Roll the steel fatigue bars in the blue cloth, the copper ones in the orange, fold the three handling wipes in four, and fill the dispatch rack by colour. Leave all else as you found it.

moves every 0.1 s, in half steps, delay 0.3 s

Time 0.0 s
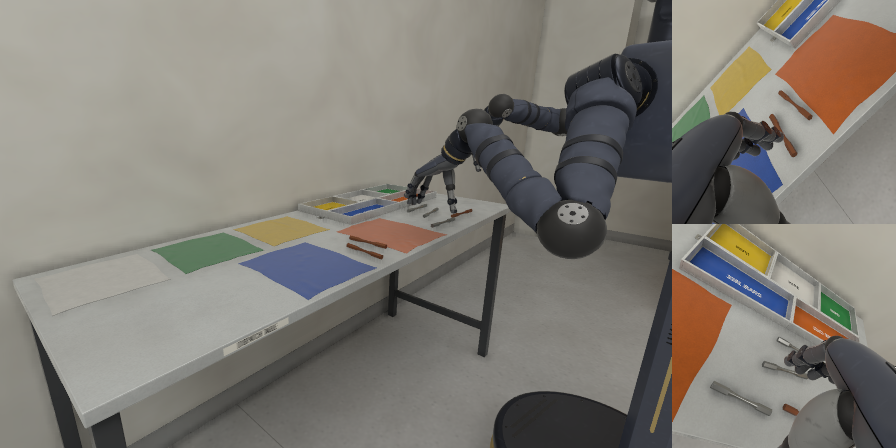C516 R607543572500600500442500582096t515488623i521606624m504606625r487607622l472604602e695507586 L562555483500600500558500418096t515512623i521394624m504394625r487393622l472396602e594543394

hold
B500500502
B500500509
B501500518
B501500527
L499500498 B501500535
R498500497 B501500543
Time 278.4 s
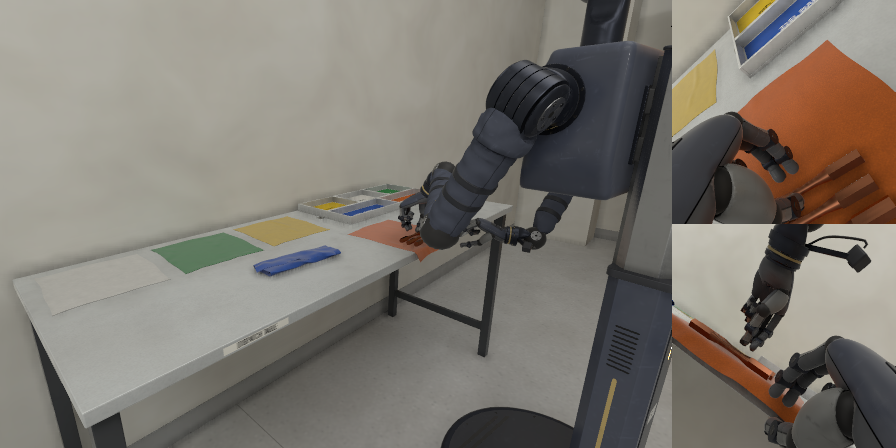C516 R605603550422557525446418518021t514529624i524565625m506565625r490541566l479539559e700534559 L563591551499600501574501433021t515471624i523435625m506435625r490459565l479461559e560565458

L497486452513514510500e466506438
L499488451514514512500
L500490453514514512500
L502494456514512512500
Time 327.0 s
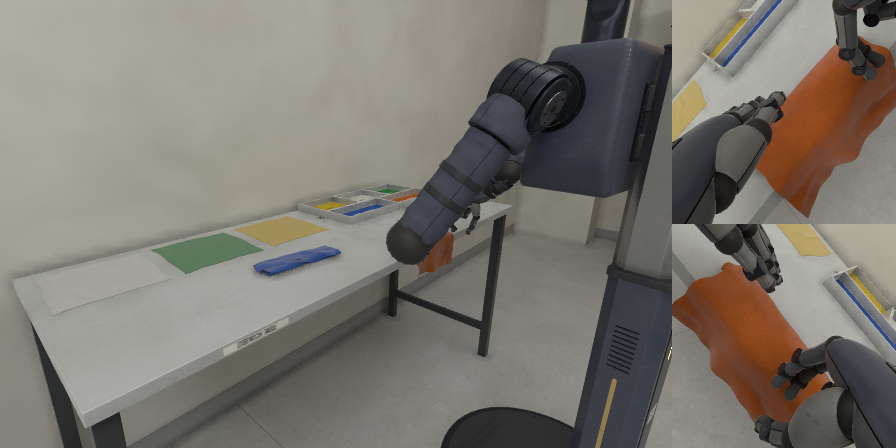C516 R602590543494600503408493537031t532533624i525582627m506575628r490539570l479539560e689507572 L573590516497600506544507410030t555397576i526357598m504346602r483356598l460377585e537561428

Rt488519485i500509491l495546482 Lt501500500r500499498
Rt493505497r500510491l500516488
R500502500i500502498r500506494l501507494 L500500500501500502500t501500500r500499498
R499510498502500506500t496501501l501503497 L501508502505500504500t499500500
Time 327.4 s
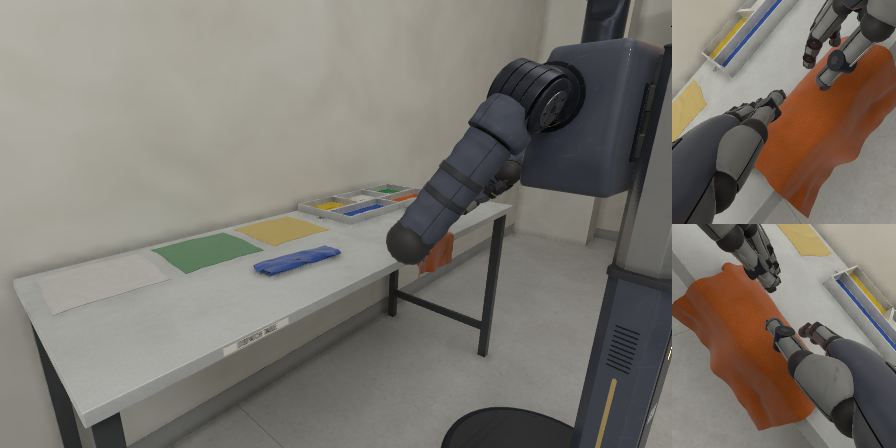C516 R602590543494600503408493537031t563599577i526639601m505650605r483632609l459605599e689507572 L573590516497600506544507410028t555396575i526359600m504346602r483355598l460377585e537561428

R499518496505500514500t499500501 L503518500512500506500
R499522496507500520500t496502500l500501498 L506524501519500509500
R499526496508500521500t501500500l500502498 L506526501520500510500
R499528496509500523500e517542483 L504528502521500512500
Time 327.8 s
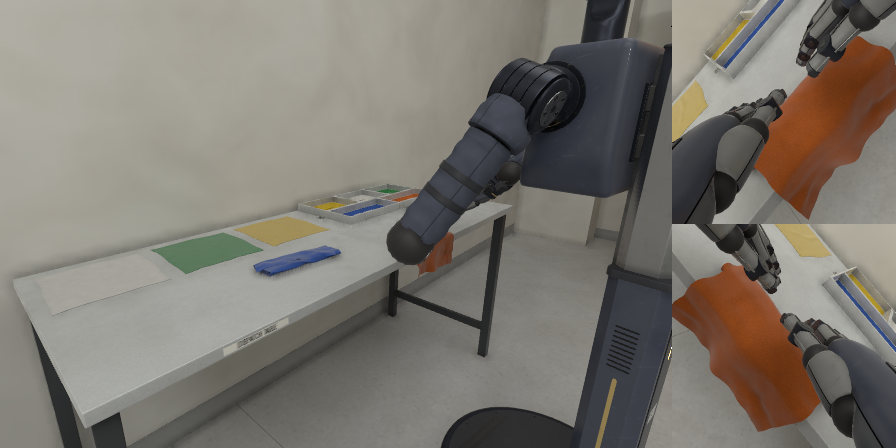C516 R602591543492600503408491537030t557603574i526643597m505653602r483644598l460623585e690508572 L573590517496600508544509411029t556396574i526359600m504346602r483357601l460377585e537561428

R499530496509500523500 L504530502523500511500
R499532496508500521500t501500500l500502498 L504530502522500509500
R499530496509500518500 L504528502519500509500
R499526498505500514500 L504528502512500506500
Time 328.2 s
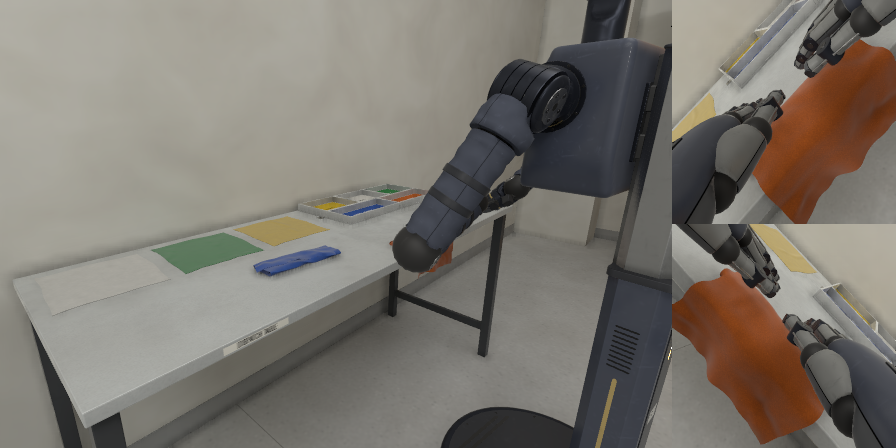C516 R601596543477597509410475536029t555604575i526643597m505653602r483645598l460623586e694517568 L574596518489597522543525413029t555396574i526359600m504346602r483358601l460377585e539562422

R499524498504500509500 L501526502508500504500
R498524501t499501500 L498522501
R498522501t498501500 L498520501e498498501
R498518501t499500500 L498518501
